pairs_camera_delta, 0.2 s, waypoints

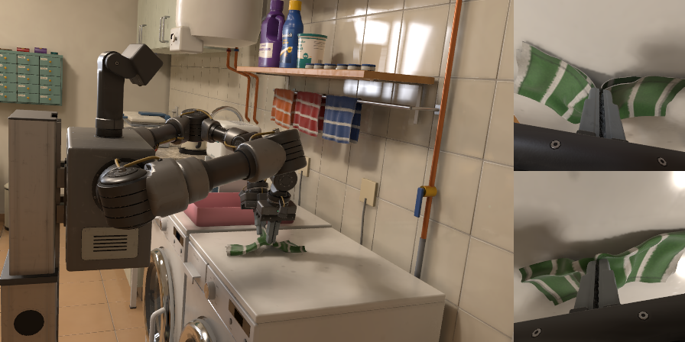R 43 206 1523, -15 92 35, -93 -1 -37, 2. L 14 190 1595, 8 97 -22, 93 1 38, 3. Base. Camera 1375, 8 -98 -18

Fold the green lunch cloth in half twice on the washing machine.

R: position x=-2 y=-7 z=-4 grip=-2 | L: position x=-2 y=-7 z=-4 grip=-3 | base forward=+0 left=+0 turn_left=+0.0
